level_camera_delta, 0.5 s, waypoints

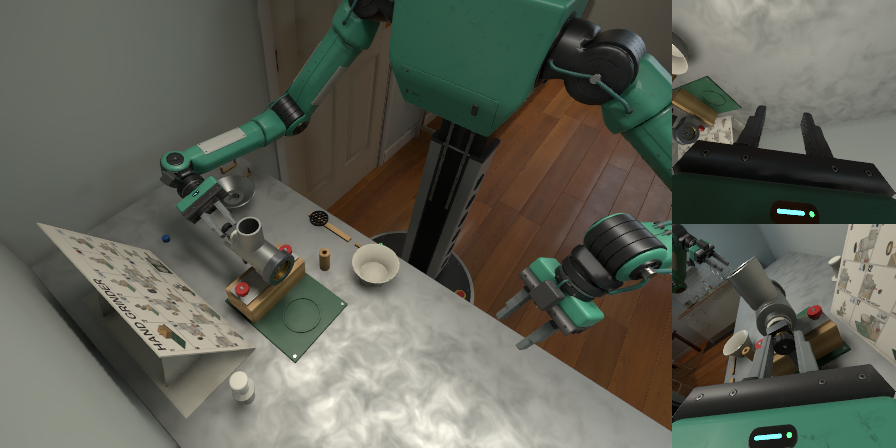R -246 703 562, 68 22 -70, -73 35 -59, 27. L 310 601 271, -42 89 -17, 32 -2 -95, 46. Base. Camera 864, 1 77 63, 100 -2 0

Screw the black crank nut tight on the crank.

R500500499579527418473 L500500500 B500500500
